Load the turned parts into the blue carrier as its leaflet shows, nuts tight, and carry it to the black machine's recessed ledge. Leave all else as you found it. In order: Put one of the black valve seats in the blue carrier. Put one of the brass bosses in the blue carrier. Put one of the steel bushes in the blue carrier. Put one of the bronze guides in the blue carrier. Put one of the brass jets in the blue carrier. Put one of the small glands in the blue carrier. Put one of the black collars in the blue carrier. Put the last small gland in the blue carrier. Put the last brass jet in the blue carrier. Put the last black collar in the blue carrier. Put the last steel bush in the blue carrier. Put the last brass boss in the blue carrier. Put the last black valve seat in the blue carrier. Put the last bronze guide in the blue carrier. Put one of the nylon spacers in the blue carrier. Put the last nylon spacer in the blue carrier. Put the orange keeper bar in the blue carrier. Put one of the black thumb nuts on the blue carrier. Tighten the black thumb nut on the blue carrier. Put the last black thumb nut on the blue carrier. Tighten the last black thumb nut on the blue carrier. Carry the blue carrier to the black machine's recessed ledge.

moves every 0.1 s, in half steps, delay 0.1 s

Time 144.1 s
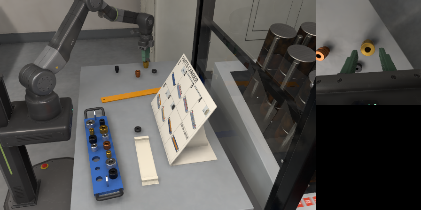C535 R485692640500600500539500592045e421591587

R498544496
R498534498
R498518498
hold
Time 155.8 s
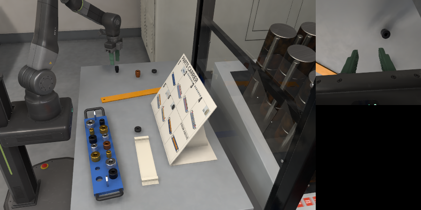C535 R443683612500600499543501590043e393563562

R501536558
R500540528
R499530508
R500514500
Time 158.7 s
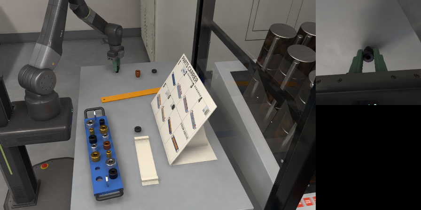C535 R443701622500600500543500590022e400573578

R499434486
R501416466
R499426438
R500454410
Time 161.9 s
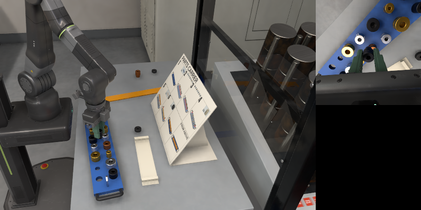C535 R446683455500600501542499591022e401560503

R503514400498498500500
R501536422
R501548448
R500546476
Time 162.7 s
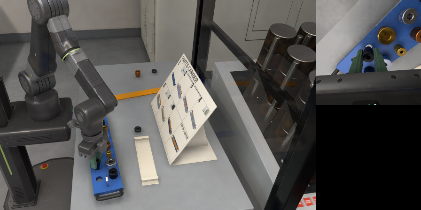C535 R447694430500600500541500591022e411569485

hold
hold
hold
R499498506
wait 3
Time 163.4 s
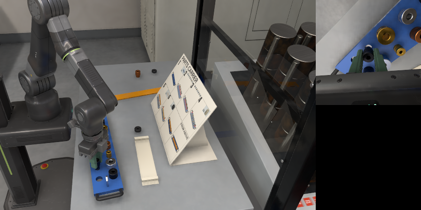C535 R447694430500600500541500591022e411569485

R498502502
R498504502
R498506502
R500508502
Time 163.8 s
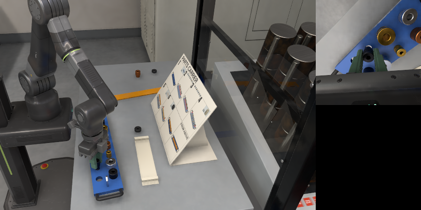C535 R447695430500600500541500591022e412570485

R500510502
R500508502
R498508502
R498508502
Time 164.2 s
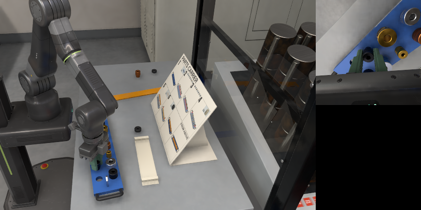C535 R447697430500600500541500591022e413571484

R498508502
R500508502
R500506502
hold
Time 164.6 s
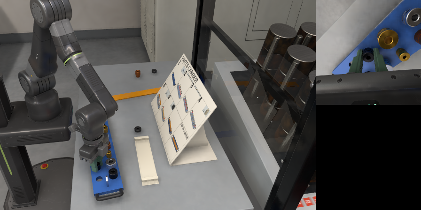C535 R447699431500600500541500591022e414571483

hold
R500498502
hold
hold
hold
R498498502500500500517
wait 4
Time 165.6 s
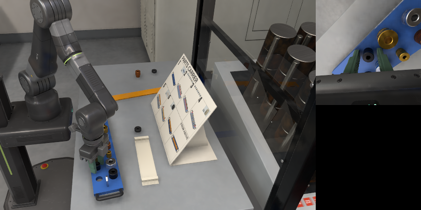C535 R447699431500600500541500591039e414571483

hold
R500490502
R500468502
R501444512
R503428536
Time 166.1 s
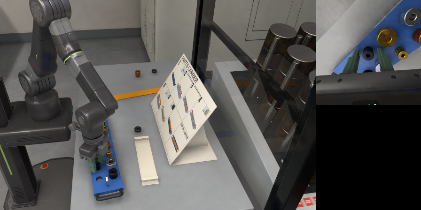C535 R447696431500600500541500591039e412570484

R507432563
R512458587
R515482602
R517496610
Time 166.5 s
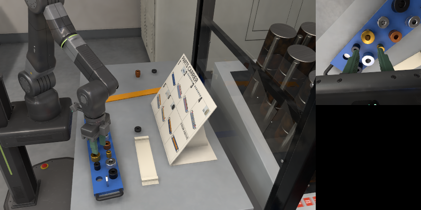C535 R449683443500600500541500591039e405563496

R517498610
R517500610
R515500610
R515500610
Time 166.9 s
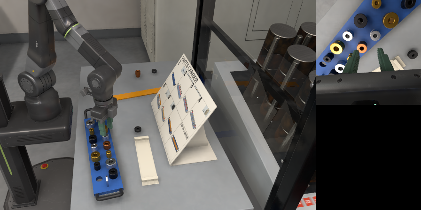C535 R453683466500600500541500591039e402559508

R517498610
R517498610
R517500610
R517500610
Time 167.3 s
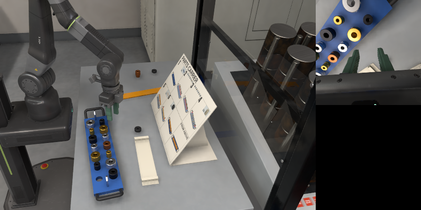C535 R456683490500600500541501591039e399557518

R519500610
R517500610
R517500610
R517498610
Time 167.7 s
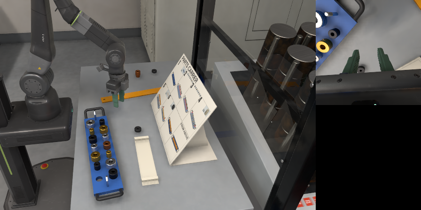C535 R460683513500600499541501591039e398557526

R519500610
R519500610
R519500610502498498500
R519498610
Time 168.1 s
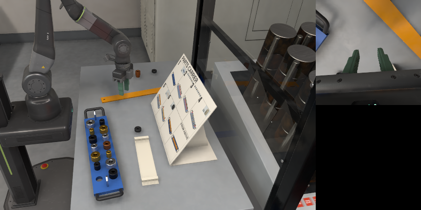C535 R463683537500600499541501591039e399558533

R517500610
R519500610
R519500610
R519500610
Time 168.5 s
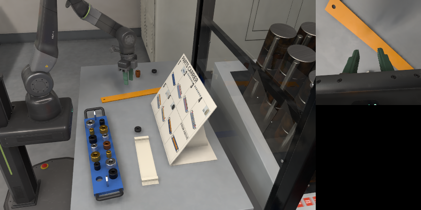C535 R467683560500600500540500592039e402560543

R517500608
R519500608
R517498608
R517498608
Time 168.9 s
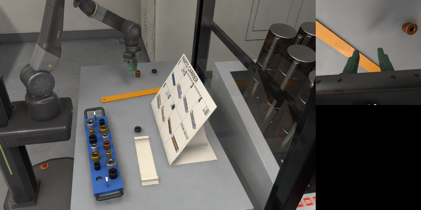C535 R470683584500600500540500592039e407564554

R515506602
R513522585
R509534563
R505538533
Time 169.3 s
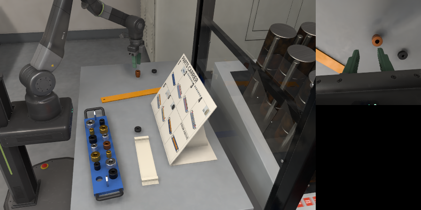C535 R474685606500600500540500592039e411571566

R501532512
R500516500
hold
R498498498500500500500
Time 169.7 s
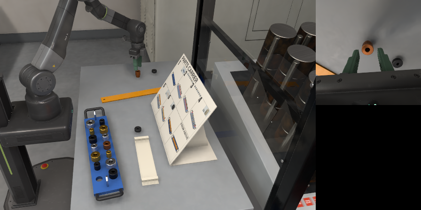C535 R475692611500600500540500592039e414575571

hold
hold
hold
hold
R499498494
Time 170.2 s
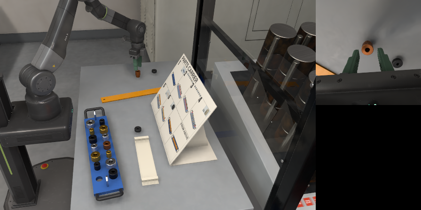C535 R475692611500600500540500592039e414575571

hold
hold
hold
R498518496
R498540496
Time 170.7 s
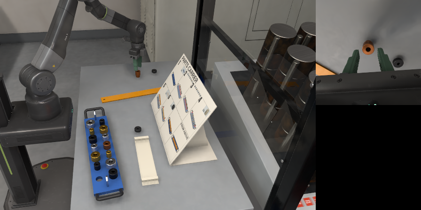C535 R475692610500600500540500592039e414575571

R498544498
R498534498
R498518498
hold
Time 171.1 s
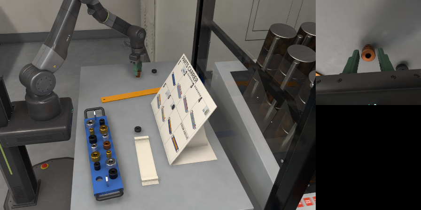C535 R475700610500600500540500592039e417578574

hold
R498498498500500500461
R498498498
hold
hold
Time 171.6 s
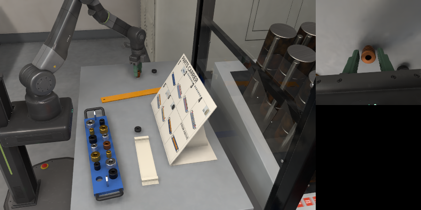C535 R475701610500600500540500592039e418579574

hold
hold
R498494498
R498472496
R499446492
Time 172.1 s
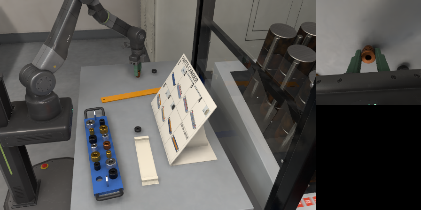C535 R475701610500600500540500592028e417578574

R495428469
R491426443
R487450417
R487478398
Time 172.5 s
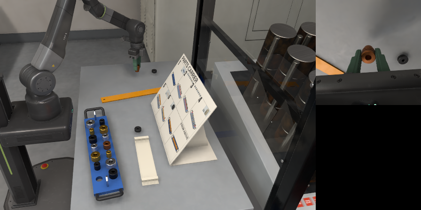C535 R474690606500600500540500592028e412571566

R485494392
R485496390
R485498390
R483498390
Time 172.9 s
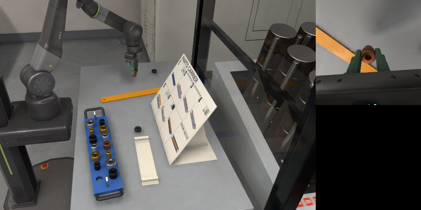C535 R471685582500600500540500592028e408565553

R483498390
R483498390
R485498390
R485498390
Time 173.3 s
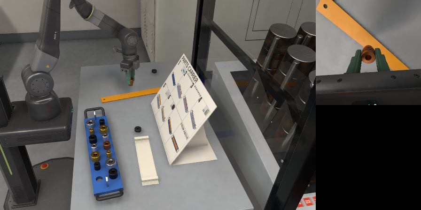C535 R468685558500600500540500592028e405561543

R485498390500498500500
R485498390
R485498390498500500500
R485498390
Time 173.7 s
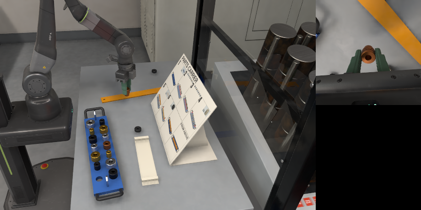C535 R465685535500600501539499592028e402559533

R485498390
R485498390
R485498390
R487498391
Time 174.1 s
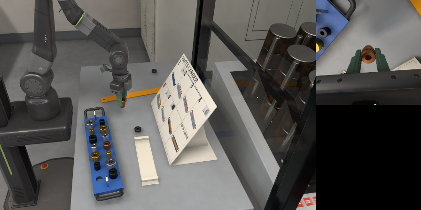C535 R462685511500600501540499592028e401558525

R487498391
R485498390
R485498390
R487498391
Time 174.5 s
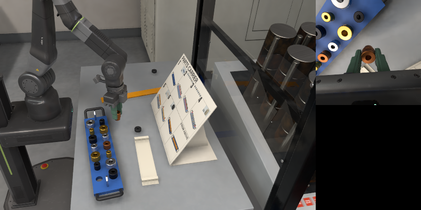C535 R459685487500600501540499592028e403559516

R487500391
R485500390
R485498390
R487498391
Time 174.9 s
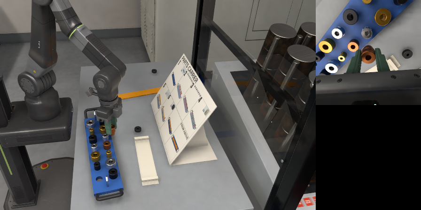C535 R456685464500600501540499592028e406561506

R487498391
R485498390
R485498390
R487502394
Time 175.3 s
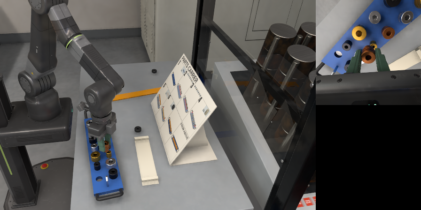C535 R453685440500600501540499592028e409565494

R488514409
R490530429
R494538457
R498536482
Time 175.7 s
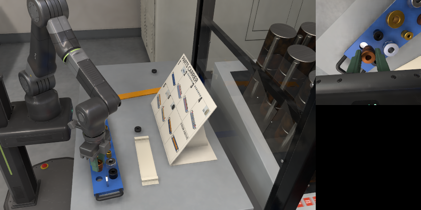C535 R450689420500600501540499592028e412571481

R500520498
R500506502
R500498502500498500500
hold
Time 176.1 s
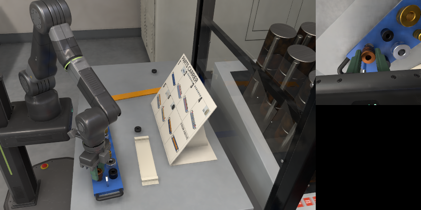C535 R450694418500600500540500592028e414574478

hold
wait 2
R498496504
R499496506
hold
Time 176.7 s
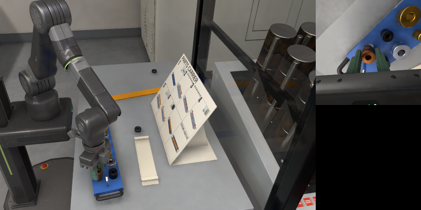C535 R450694418500600500539500592028e414574478

hold
hold
R498500502
R496504502
R496506502
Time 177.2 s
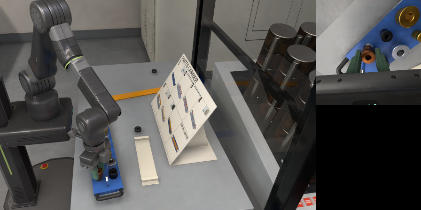C535 R451694418500600500539500592028e414574478

R498508502
R498508502
R498508502
R500508502
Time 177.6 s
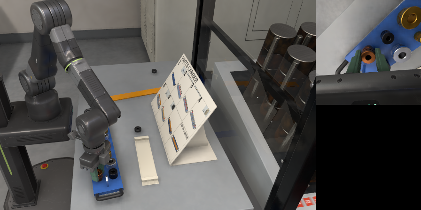C535 R450696418500600500539500592028e415575477

R500508502
R498508502
R498508502
R498506502
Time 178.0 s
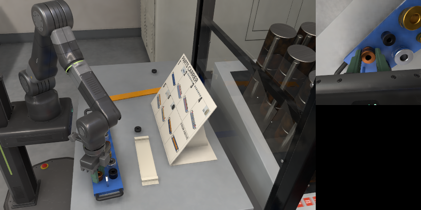C535 R450699418500600500539500592028e416576476

hold
hold
R500498502
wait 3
R498498502500500500514
R498498502500500500509
hold
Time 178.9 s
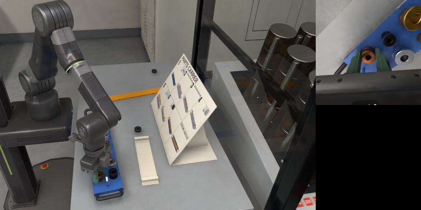C535 R450699418500600500539500592028e416576476

hold
hold
hold
R500492500
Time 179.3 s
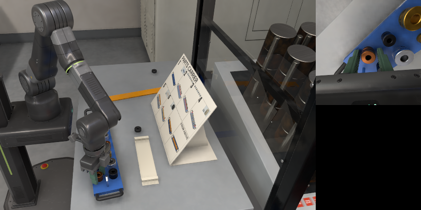C535 R450699419500600500539500592037e416576476

R500470502
R501446512
R503432536500496500500
R509434563500490500500
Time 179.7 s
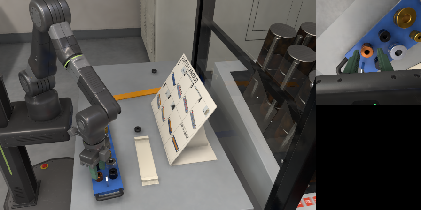C535 R451691420500600500539500592037e414573479

R512458587500488500500
R515484604500486500500
R517498610500486500500
R517500610500486500500
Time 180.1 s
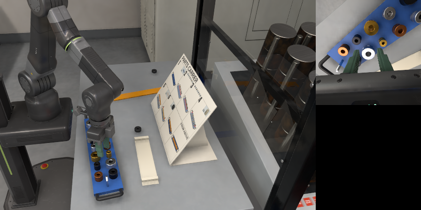C535 R454684439500600500530500595037e409566492

R517498608502486500500
R517498608502486500500
R517498608500486498500
R515498610500486498500
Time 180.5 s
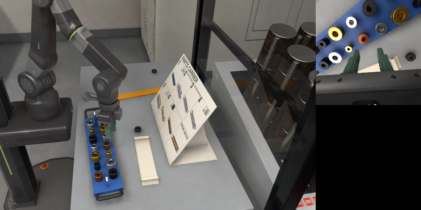C535 R457684463500600500520500598037e407562504

R517498610502486500500
R519500608502486500500
R521500608502486500500
R525500607502486500500
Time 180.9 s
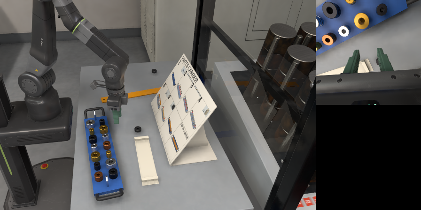C535 R461684486500600500509500600037e404559515

R529500607502486500500
R533498605500486498500
R535498603500486498500
R539498602502486500500
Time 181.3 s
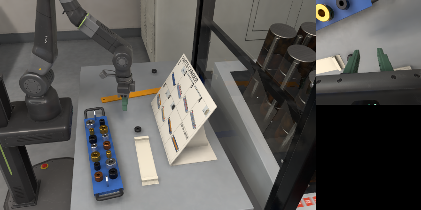C535 R467684509500600499499501600037e404559523

R543500602502486500500
R547500600502486500500
R550500599502486500500
R552500597502486498500
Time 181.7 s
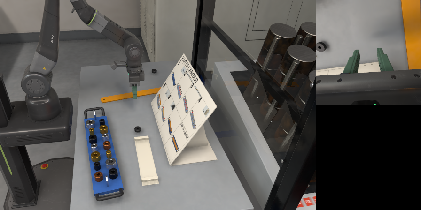C535 R477684531500600499488500599037e409561532

R554500595502486498500
R556498593502486500500
R558498591500486500500
R558498591500486500500
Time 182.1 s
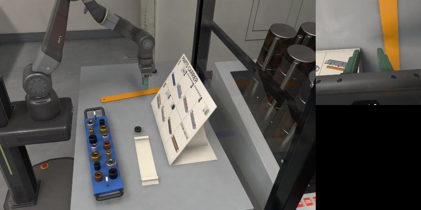C535 R489684551500600500478500597037e417566541

R556500593502486498500
R556500593502486498500
R556498591502486500500
R556498591500486500500
